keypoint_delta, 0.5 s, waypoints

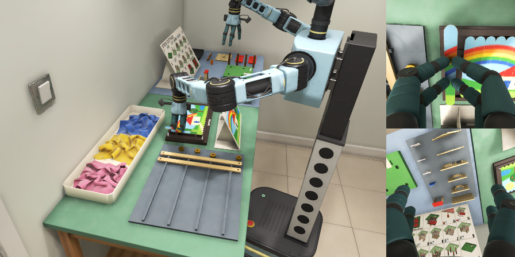R 218 477 1572, 0 100 0, -48 0 -88, 112, tips 19 -66 131, 19 66 131, -19 66 131, -19 -66 131. L -44 723 1094, -1 100 0, 15 0 99, 1, tips 19 8 129, 19 -9 129, -19 -9 129, -19 9 129. Base. Camera 798, 1 56 83, 100 -2 0

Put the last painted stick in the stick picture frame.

R500500500 L535524508466497502467497511t500488495i500518490m500519490r500481490 B500500500
